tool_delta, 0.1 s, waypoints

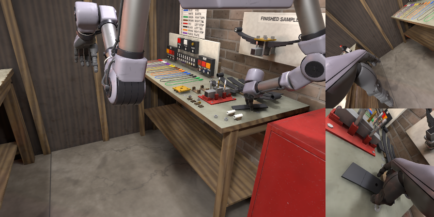R 465 470 1072, 26 96 4, 15 -9 99, 36, tips 15 12 124, 24 81 126, 5 44 74, -11 40 66, -27 37 60. L -285 211 878, 0 100 0, 45 0 -89, 96, tips 15 12 123, 26 -105 124, 5 -106 125, -16 -106 122, -40 -102 103. Base. Camera 1353, 0 41 91, 100 1 0

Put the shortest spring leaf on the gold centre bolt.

R502499508501501500501t500500500i500500500m500500500r500500500l500500500 L500500500 B500500500
